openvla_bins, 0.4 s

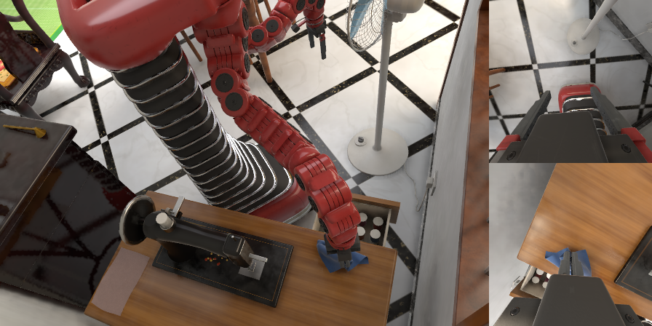R 271 271 965, 26 64 73, -97 17 20, 2. L 306 -470 1487, 25 53 81, 40 71 -58, 80. Camera 1811, -26 -53 -81

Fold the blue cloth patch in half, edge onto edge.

112 125 122 121 128 128 17 128 128 128 128 128 128 255
